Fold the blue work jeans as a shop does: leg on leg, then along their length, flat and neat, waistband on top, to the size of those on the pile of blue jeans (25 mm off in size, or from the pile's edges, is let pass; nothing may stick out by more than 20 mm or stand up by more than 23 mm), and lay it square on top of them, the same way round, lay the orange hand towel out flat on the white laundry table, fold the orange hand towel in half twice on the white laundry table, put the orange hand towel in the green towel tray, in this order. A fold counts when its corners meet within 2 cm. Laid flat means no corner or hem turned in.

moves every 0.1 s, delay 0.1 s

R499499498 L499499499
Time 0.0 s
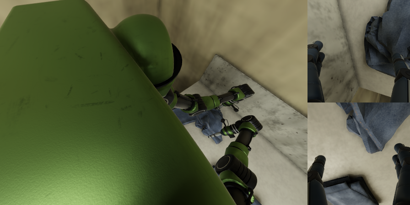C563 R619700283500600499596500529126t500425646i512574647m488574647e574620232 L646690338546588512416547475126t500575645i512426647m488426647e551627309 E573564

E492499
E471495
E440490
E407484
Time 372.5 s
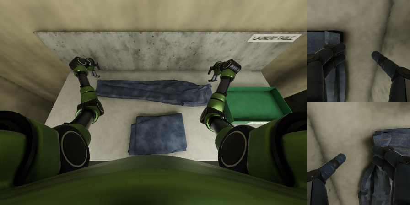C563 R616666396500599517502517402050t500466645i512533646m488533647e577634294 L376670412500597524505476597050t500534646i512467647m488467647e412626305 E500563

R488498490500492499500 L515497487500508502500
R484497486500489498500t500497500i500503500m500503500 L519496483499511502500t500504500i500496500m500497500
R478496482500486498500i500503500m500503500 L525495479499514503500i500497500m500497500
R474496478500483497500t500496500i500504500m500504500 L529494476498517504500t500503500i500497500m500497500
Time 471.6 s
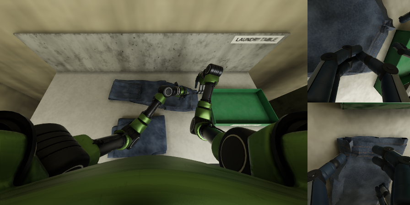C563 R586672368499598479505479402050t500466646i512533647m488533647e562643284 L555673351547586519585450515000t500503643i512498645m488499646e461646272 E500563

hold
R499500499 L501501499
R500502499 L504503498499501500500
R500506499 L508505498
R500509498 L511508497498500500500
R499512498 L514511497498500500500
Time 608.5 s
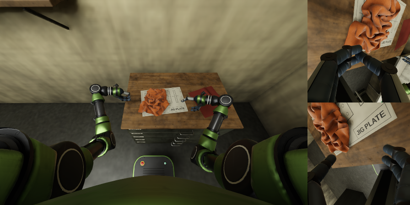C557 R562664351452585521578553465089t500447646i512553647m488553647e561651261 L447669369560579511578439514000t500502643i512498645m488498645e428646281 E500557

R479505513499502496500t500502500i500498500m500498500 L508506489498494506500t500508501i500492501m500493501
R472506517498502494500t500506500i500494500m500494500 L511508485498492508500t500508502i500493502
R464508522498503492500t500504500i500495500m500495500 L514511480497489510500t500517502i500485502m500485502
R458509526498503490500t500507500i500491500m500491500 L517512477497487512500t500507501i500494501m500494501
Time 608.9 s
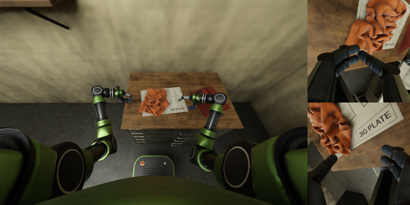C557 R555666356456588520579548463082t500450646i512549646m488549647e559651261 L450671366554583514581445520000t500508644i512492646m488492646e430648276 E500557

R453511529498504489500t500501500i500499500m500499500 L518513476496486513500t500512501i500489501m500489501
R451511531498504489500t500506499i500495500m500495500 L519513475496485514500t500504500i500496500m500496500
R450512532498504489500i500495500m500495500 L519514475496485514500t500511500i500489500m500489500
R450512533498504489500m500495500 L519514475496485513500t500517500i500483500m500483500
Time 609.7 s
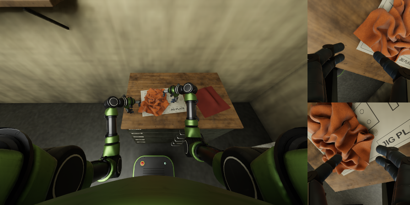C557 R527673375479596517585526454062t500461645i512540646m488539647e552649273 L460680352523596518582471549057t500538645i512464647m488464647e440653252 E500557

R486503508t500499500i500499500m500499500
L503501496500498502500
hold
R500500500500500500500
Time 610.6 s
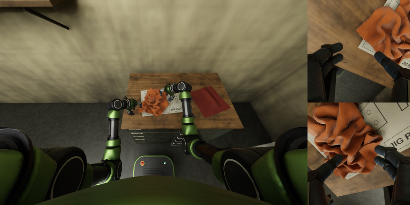C557 R522675379483597516585523453060t500461645i512538646m488537647e550647277 L462681349518597518581475553060t500539645i512462647m488463647e440653248 E500557

R496508496497497496500t500504500 L501509505497499502500t500496500
R494511495496496495500t500503500i500497500m500497500 L501512507496499503500t500497500i500503500m500503500
R492514494495495493500t500505500i500495500m500495500 L501516510495498504500t500495500i500505500m500505500
R490517493494493492500t500503500i500497500m500497500 L500518513494498505500i500503500m500503500
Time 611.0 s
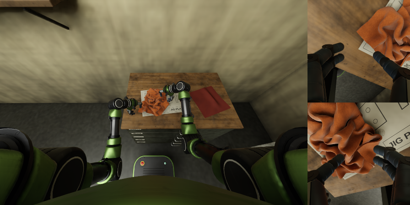C557 R521677378486598513587519455054t500464645i512535647m488535647e549647278 L462684351516598515581478555054t500536645i512465647m488465647e440653250 E500557

R490519493493493491500i500497500m500497500 L500521515494497506500t500497500i500503500m500503500
R489520492492492491500t500505500i500495500m500495500 L500522515494498506500t500495500i500505500m500505500
R491521493493493492500i500495500m500495500 L501523513495498505500t500495500i500505500m500505500
R492522494494494493500t500505500i500495500 L501523511496498504500t500496499i500503499m500503499
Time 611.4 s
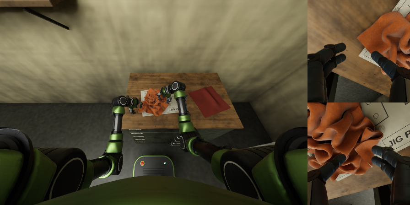C557 R518683376494600505592507461047t500467645i512532647m488531647e547646281 L462690355509599509581487558047t500532645i512468647m488469647e441653256 E500557

R495525495t500504499i500496499m500496499 L501524507497499503500t500491498i500507499m500507499
R498525496t500501500i500499500m500499500 L500524503t500498500i500502500m500502500
R499523497 L500522500t500495499i500505499m500504499
R499519497 L500518499t500504501i500498500m500498500
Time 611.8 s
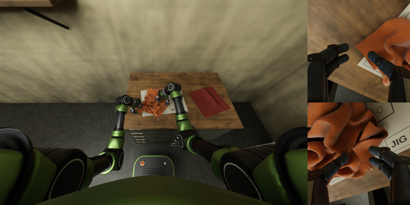C557 R516691374500600499594500465037t500472645i512527646m488527646e545645282 L462698358505600505580493559033t500525644i512475646m488475646e441652260 E500557

R500515498 L501514499t500503501
R500512498 L501510500m500498501
R501507499 L501507500i500499501
hold
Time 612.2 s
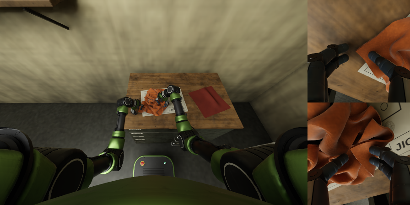C557 R516697374500600499594500465039t500472645i512527647m488527647e545645282 L462704358505600505580493559037t500528645i512473646m488473646e441652260 E500557

R501501499 L500501499
hold
hold
hold
R499499500499500496500
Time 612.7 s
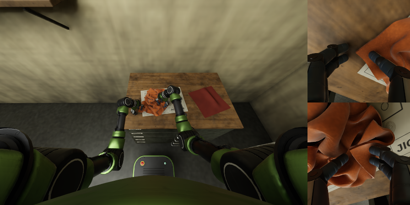C557 R516698374500600499594500465039t500472645i512527647m488527647e545645282 L462704359505600505580493559038t500528645i512473647m488473647e441652260 E500557

R498500500497500491500 Lt500501500
R497500500496500488500
R498500501496500487500
R498500500495500487500
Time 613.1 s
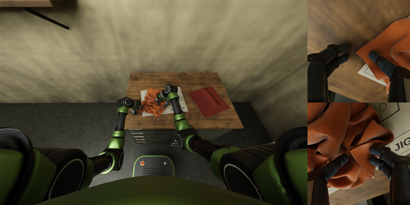C557 R515698374509600496593490465039t500472645i512527647m488527647e544644284 L462704359505600505580493559038t500528645i512473647m488473647e441652260 E500557

R499500500496500487500
R499499500497500490500
Rt500500501
R500499499
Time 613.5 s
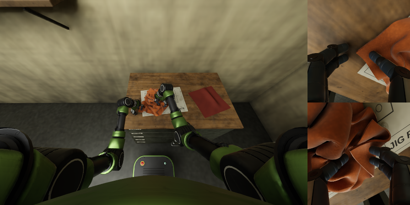C557 R515698374522597492591477466039t500472645i512527647m488527647e540642288 L462704358505600505580493559038t500528645i512473647m488473647e441652260 E500557

hold
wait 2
R502499499t500505500i500495500m500495500 L502500500t500499500i500501500m500501500
R503499498t500506499 L504500501t500496499i500504499m500503499
R505499498t500506499i500495500m500495500 L505500502t500491498i500507499m500506499
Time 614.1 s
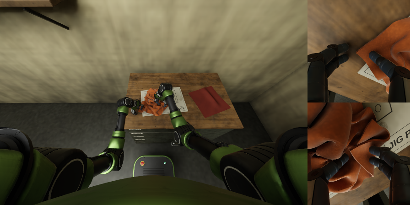C557 R515698374523597491591476466037t500473646i512527647m488527647e540642288 L462704359505600505580493559038t500528645i512473647m488473647e441652260 E500557

R506499497t500506500i500492500m500492500 L506501503m500506499
R506499497t500505500i500490500m500490500 L506500503t500490497i500508498m500509498
R505499497t500505500i500495500m500495500 L506500503t500493499m500507499
R505499497t500505500i500495500m500495500 L505500503t500493498i500507498m500507498
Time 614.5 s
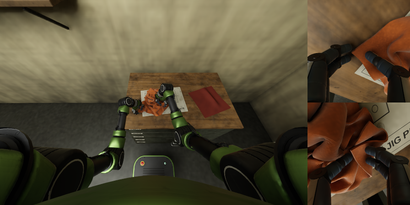C557 R517698373523597491591475466021t500480646i512518647m488518647e541642287 L464705359505600505580493559023t500520643i512480645m488480645e442652261 E500557

R505499497t500505500i500495500m500495500 L504500503t500493499i500506499m500506499
R504499498t500505500 L503499502t500494498i500506499m500506499
Rt500505500i500495500m500494500 Lt500495499i500505499
Rt500505500i500495500m500494500 Lt500496499i500505499m500504499
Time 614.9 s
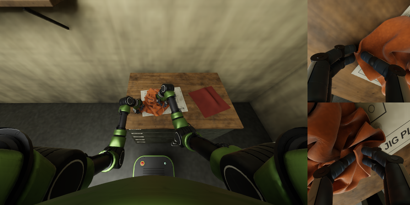C557 R519698373523597491591476466010t500486646i512512647m488512647e541643286 L465705361505600505580493559007t500511642i512487644m488487644e442652263 E500557

Rt500505500i500495500m500494500 Lt500497500i500504500m500504500
Rt500505500i500494500m500494500 Lt500497500
Rt500505500i500494500m500494500 Li500504500m500504500
Rt500506499i500494499m500493499 Lt500496499m500504499
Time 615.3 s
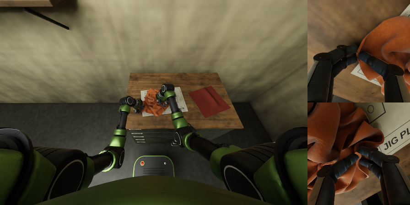C557 R519698373523597491591476466000t500491646i512507647m488507647e541643286 L465705361505600505580493559001t500509642i512490644m488491644e442652263 E500557

Rt500503499i500496499m500496499 Lt500495499i500505499m500504499
Rt500508496i500493497m500492496 Lm500504499
Rt500513494i500490496m500489495 Lt500494498i500506498m500504499
Rt500517492i500487494m500486493 Lm500505499
Rm500487494 Li500506498
Lt500494497i500506498
hold
R501498499500500501500t500519490i500485492m500484492 L500498499500500499500t500489495i500510496m500508496
R501494499501500503500t500521489i500484492m500483491 L500495500501499499500t500488494i500511496m500509496
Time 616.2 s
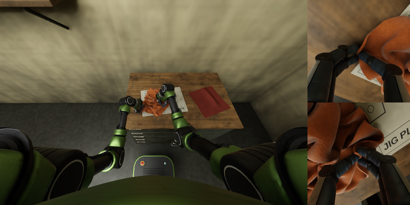C557 R519698373523597491591475466000t500492646i512505647m488505648e541643286 L465705361505600505580493559000t500508643i512491645m488493645e442652263 E500557

R503490499502501506500 L500491500502499498500
R504486498503502509500i500484492 L500485501503498497500t500488494
R506481498505504512500 L500479501504498495500
R507476499506505515500 L500473502504497494500t500489495i500511496m500505498
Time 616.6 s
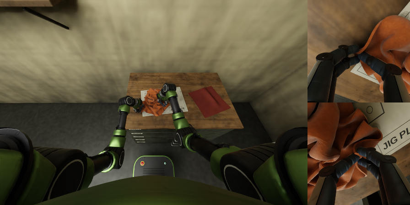C557 R519696373518598493592481465000t500493646i512504647m488504647e543644285 L465702361507600506579491560000t500506642i512492645m488497643e442652262 E500557

R508473499507505517500 L501469502505497494500m500505498
R509470500507505518500 L501467503505497494500
R509471500508506517500 L500467504506496493500t500489495
R510472501509508516500 L500469505508495492500i500511495m500506498
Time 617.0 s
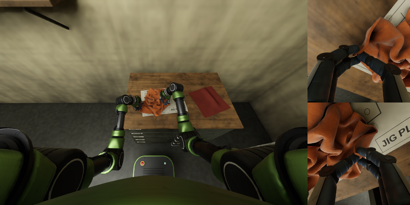C557 R521688373500600500591500459000t500493646i512504647m488504647e547646280 L466693362513598512577482562000t500505642i512493645m488498643e441652260 E500557

R510474501510511515500 L500471505509494491500
R510473501511512514500 L499471506510494491500t500489494i500512495m500506497
R510473501511513514500 L499471507511494490500m500506497
R511472502511513513500 L499471507511494490500t500488494
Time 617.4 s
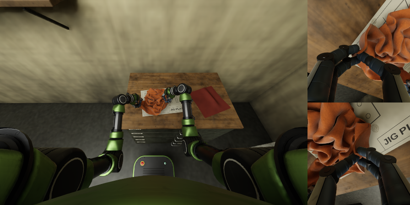C557 R524679374483598512585520451000t500493646i512504647m488504647e550649273 L466684365522595522570469564000t500505642i512493645m488498643e441653258 E500557

R512473502511513513500 L499471507511494490500
R513473502511512513500 L499470507511493490500
R513474503512512514500 L498470507511493490500
R512474502512512514500 L499470507511493490500m500506497
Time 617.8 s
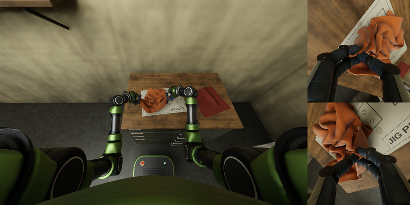C557 R528670375472592527573539443000t500494646i512504647m488504647e552651266 L466674368530589535562454564000t500505642i512493645m488498643e440653255 E500557

R512475502512513514500 L499470508511494491500
R511475501511513513500 L499470509511494491500
R511476501511512513500 L499471508510494491500
R509478501510511511500 L499474507509494491500
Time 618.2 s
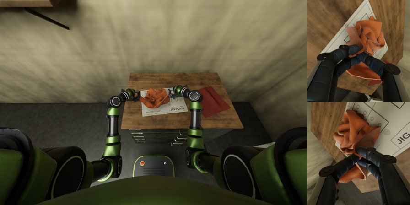C557 R532662376463582543557557441000t500494646i512504647m488504647e553652259 L466664371536580547551440562000t500505642i512493645m488498643e440653252 E500557

R508481502508509510500 L499479505508495493500
R505485501506507507500 L499484504506496495500
R504490501504505505500 L499489503505498496500
R502494500503503503500 L500493501
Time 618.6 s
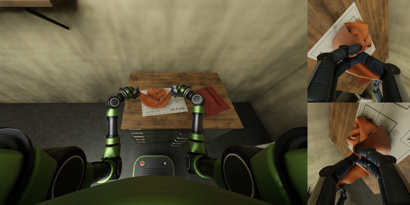C557 R534655377459573555544568441000t500494646i512504647m488504647e552653254 L466657374540572556542431559000t500505642i512493645m488498643e440653251 E500557

hold
hold
L500499499
hold
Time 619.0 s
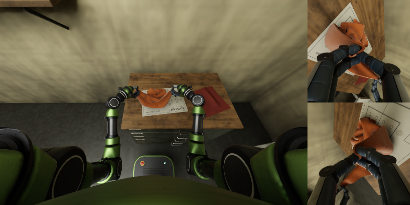C557 R535654377459571557540571442000t500494646i512504647m488504647e552653253 L466655374541570558540429557000t500505642i512493645m488498643e440653250 E500557

hold
hold
hold
hold
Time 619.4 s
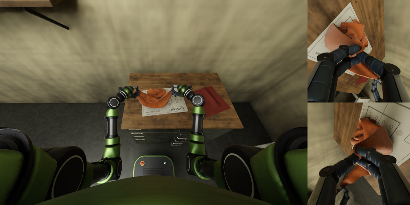C557 R535654377459571558540571442000t500494646i512504647m488504647e552653253 L466655374541570558540429557000t500505642i512493645m488498643e440653250 E500557

hold
hold
hold
hold
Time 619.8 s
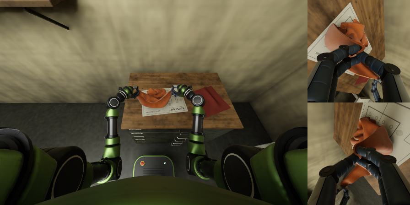C557 R535654377459571558540571442000t500494646i512504647m488504647e552653253 L466655374541570558540429557000t500505642i512493645m488498643e440653250 E500557

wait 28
R500494501 L499495500
R501488502502500501500 L499489502501500499500
R502480504503501502500 L498481504502500499500
R503475505504501502500 L498474507504500498500
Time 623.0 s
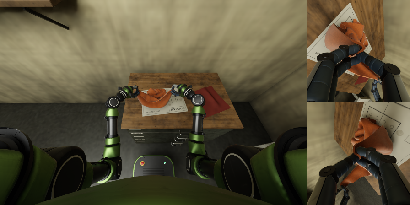C557 R535652378459571558540571442000t500494646i512504647m488504647e552653254 L466654375541570559540428557000t500505642i512493645m488498643e440653251 E500557

R504466508505501503500 L497466509505500497500
R505458510506501503500 L497459511506500496500
R506454510506501504500 L495455512506499496500
R506454509506502504500 L494453513506499496500
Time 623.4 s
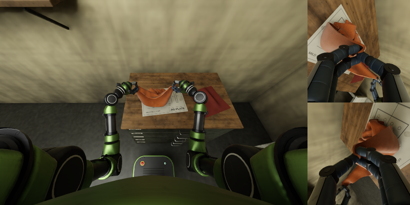C557 R536642380458566562537575445000t500494646i512504647m488504647e553653257 L465644378543566562538425554000t500505642i512493645m488498643e440653255 E500557

R506454509506502505500 L494453512506500496500
R506454510507502504500 L495453512506500496500
R507454511507501504500 L496453511507500496500
R507453511507501504500 L496452511507500496500
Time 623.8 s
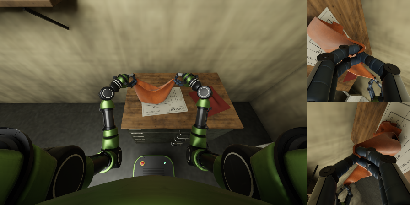C557 R538628384456560567533580450000t500494646i512504647m488504647e554651263 L464630382546560566534420549000t500505642i512493645m488498643e439652263 E500557

R507454511507501504500 L495453511507500496500
R506455510506501504500 L495454511506500496500
R506459509506501504500 L495459510506500496500
R505465507505501504500 L496464509505500497500
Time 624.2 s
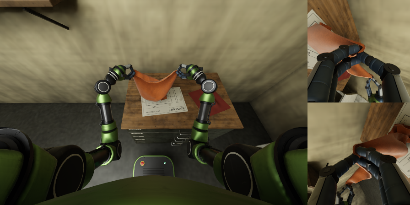C557 R541613388454553571529585456000t500494646i512504647m488504647e556649271 L462614387548553570530415543000t500505642i512493645m488498643e437650271 E500557

R504472505504501503500 L497472507504500497500
R503478503504501502500 L497479506503500498500
R502486501 L498487503
hold
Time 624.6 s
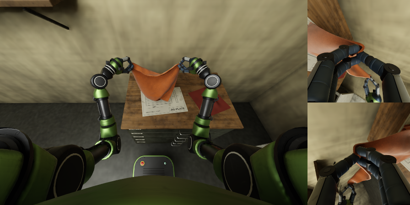C557 R542603390453548574525588459000t500494645i512504647m488504647e558647276 L461604390550548572527412539000t500505642i512493645m488498643e436647278 E500557

hold
hold
hold
hold
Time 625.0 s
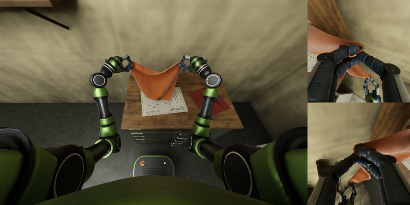C557 R542601391453547575525588461000t500494645i512504647m488504647e558647277 L461603390550547573527412538000t500505642i512493645m488498643e436647279 E500557

R500498498 L500498499
R500494498e500495502 L500494499e500495501
R500488498e500488502 L500488499e500488501
R500480499e500480501 L500480498e500480500
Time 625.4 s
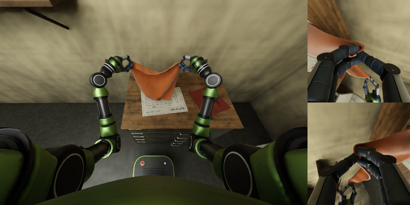C557 R542601390453547575525588460000t500494645i512504647m488504647e558647277 L461603390550547573527412538000t500505642i512493645m488498643e436647279 E500557

R500473499e500474502 L500473498e500474501
R500466499e501470505 L500466498e500471504
R500465498e501470505 L500465499e499470505
R500468498e501471504 L500467499e500471504
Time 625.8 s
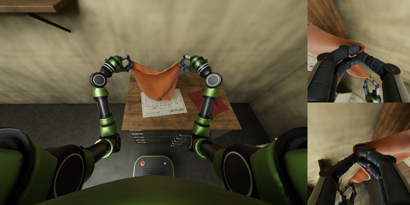C557 R542600391453547575525588461000t500494645i512504647m488504647e558647277 L461602390550547573527412538000t500505642i512493645m488498643e436647279 E500557

R500472499e500472501 L500472499e500472501
R500471499e500472502 L500471498e500472501
R500472499e500472501 L500473498e500472500
R500472498e500472501 L500472498e500472500
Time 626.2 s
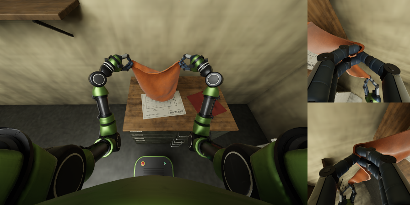C557 R542599391453547575525588461000t500494645i512504647m488504647e558647278 L461601390550547573527412538000t500505642i512493645m488498643e436647280 E500557

R500473498e500472500 L499473499e500472500
R500472498e500472501 L499471499e500472501
R500472498e500472501 L499472499e500472501
R500472499e500472502 L500471498e500472501
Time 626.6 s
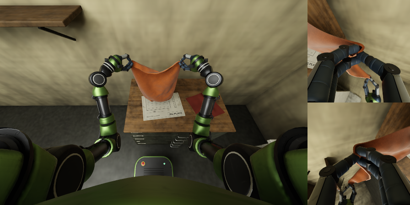C557 R542599390453547575525588461000t500494645i512504647m488504647e558647278 L461601390550547573527412538000t500505642i512493645m488498643e436647280 E500557

R500472499e500472501 L500473498e500473500
R500473499e500472501 L500473498e500473500
R500476498e499473498 L500477498e501474498
R500483498e499478497 L500482499e501478497
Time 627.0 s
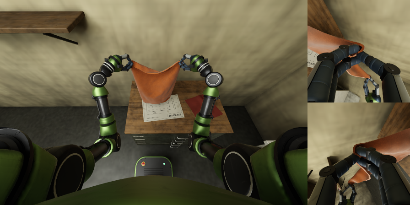C557 R542599391453547575525588461000t500494645i512504647m488504647e558647278 L461601390550547573527412538000t500505642i512493645m488498643e436647279 E500557

R500490498
hold
hold
L500498499
